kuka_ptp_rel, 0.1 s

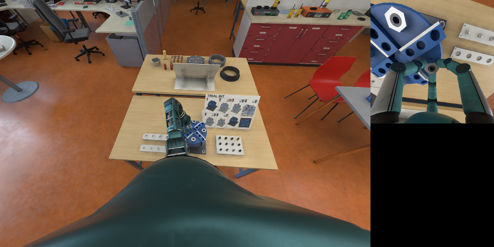R joints -4 33 61 -37 -111 -69, 526 -34 199, 0 0 -100, 44 90 0, 24, tips 0 -22 152, 17 10 153, -17 10 152. Torso joints 841. Camera 97 -6 961, 53 -5 -85, -9 -100 0

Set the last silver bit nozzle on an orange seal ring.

PTP_REL {A1 -0.09, A2 -0.40, A3 1.29, A4 -0.42, A5 -0.14, A6 -1.30}
GRIP(25.6)
SET_index({index_x 0.5, index_y 1.3, index_z 0.2})
SET_middle({middle_x -0.4, middle_y 1.2, middle_z 0.1})
